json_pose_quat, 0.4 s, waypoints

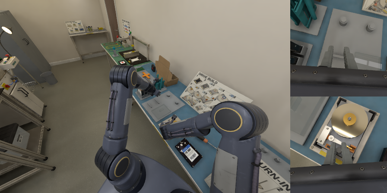R 428 52 52, 57 2 -82, 3 -100 0, 12. L 652 249 126, 60 -22 -77, -34 -94 0, 24. Camera 44 41 736, 61 34 -72, 49 -87 0
{"right": {"position": [0.428, 0.052, 0.052], "rotation": [0.004, -0.954, -0.014, -0.300], "gripper": 0.012}, "left": {"position": [0.652, 0.249, 0.126], "rotation": [0.062, 0.925, -0.163, 0.337], "gripper": 0.024}}

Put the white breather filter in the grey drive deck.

{"right": {"position": [0.428, 0.051, 0.049], "gripper": 0.000}, "left": {"position": [0.652, 0.248, 0.126], "rotation": [0.061, 0.925, -0.164, 0.336]}}
